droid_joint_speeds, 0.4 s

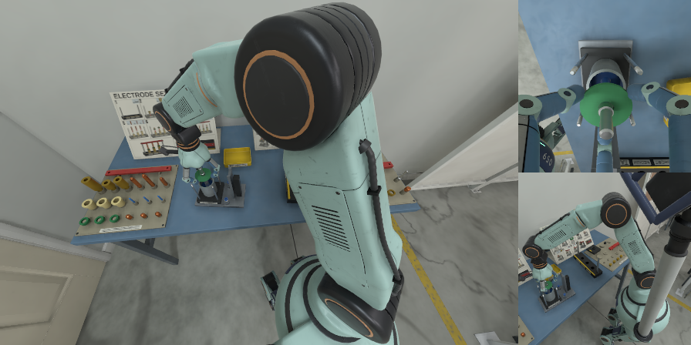R joints -26 21 98 -3 54 84, 442 220 1018, 1 2 -100, 55 -83 -1, 52, tips 0 -33 146, 31 18 147, -30 17 146. Torso joints 280. Base. Head -24 54. Camera 39 180 1520, 53 -24 -81, -41 -91 0

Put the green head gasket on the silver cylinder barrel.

[0.00, 0.03, 0.03, 0.00, -0.07, 0.00, 0.74, 0.000, 0.000, 0.000, 0.000, 0.000, 0.000, 0.000, 0.000, 0.000, 0.000, 0.000, 0.000, 0.000, 0.00, 0.00]
